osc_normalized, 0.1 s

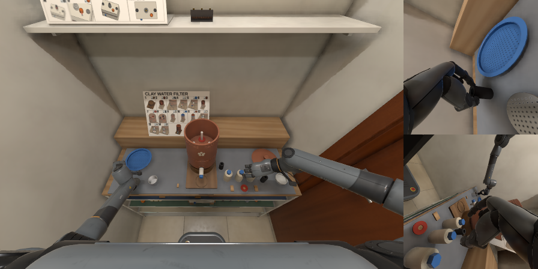R 434 -253 203, 41 20 -89, -27 96 10, 34, tips 17 12 124, 27 81 125, 6 44 75, -13 40 67. L 489 510 73, -9 44 -89, -90 -41 -11, 13, tips 18 -25 124, 25 -63 125, 6 -45 63, -14 -43 56. Base. Head 0 50. Camera 127 0 877, 64 0 -77, 0 -100 0

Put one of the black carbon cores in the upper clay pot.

[-0.041, -0.014, -0.117, -0.004, -0.002, 0.013, 0.29, 0.000, 0.000, 0.000, 0.000, 0.000, 0.000, 0.000, 0.000, 0.000, 0.000, 0.000, 0.000, 0.000, 0.000, 0.000, 0.000, 0.000, 0.000, 1.00, 0.000, 0.000, 0.000, 0.000, 0.000, 0.000, 0.000, 0.000, 0.000, 0.000, 0.000, 0.000, 0.000, 0.000, 0.000, 0.000, 0.000]
